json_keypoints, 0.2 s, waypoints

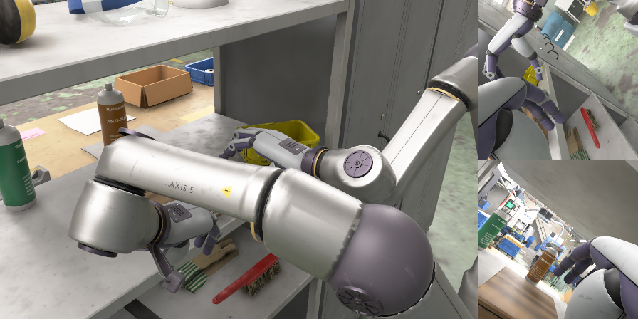R 507 3 1128, 65 -14 -74, 73 -16 67, 84, tips 17 1 137, 27 101 138, 6 102 138, -16 102 134. L 502 203 1073, 26 -23 -94, 21 96 -18, 60, tips 16 -13 137, 26 -89 138, 5 -90 138, -15 -90 134. Camera 162 650 1554, 42 -77 -47, -88 -48 0
{"right": {"points": [428.3, 19.7, 1216.6, 469.2, 10.8, 1092.8, 544.3, -5.7, 1162.2], "thumb": [16.5, 1.2, 136.8], "index": [27.1, 100.9, 137.9], "middle": [5.5, 101.6, 137.9], "ring": [-16.4, 101.9, 134.0]}, "left": {"points": [470.4, 230.4, 1185.0, 510.1, 241.0, 1065.5, 493.5, 164.5, 1079.7], "thumb": [16.2, -13.2, 136.7], "index": [25.9, -88.8, 137.7], "middle": [5.5, -89.6, 137.8], "ring": [-15.3, -90.4, 133.6]}}

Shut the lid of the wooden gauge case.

{"right": {"points": [427.4, 20.0, 1220.0, 468.3, 11.0, 1096.2, 543.5, -5.6, 1165.6], "thumb": [16.7, 1.5, 136.7], "index": [26.6, 101.2, 137.9], "middle": [5.5, 101.9, 137.9], "ring": [-15.9, 102.2, 134.0]}, "left": {"points": [470.4, 230.4, 1185.1, 510.2, 241.1, 1065.5, 493.6, 164.4, 1079.7], "thumb": [16.3, -13.1, 136.7], "index": [25.7, -89.1, 137.7], "middle": [5.5, -90.3, 137.7], "ring": [-15.1, -90.6, 133.7]}}
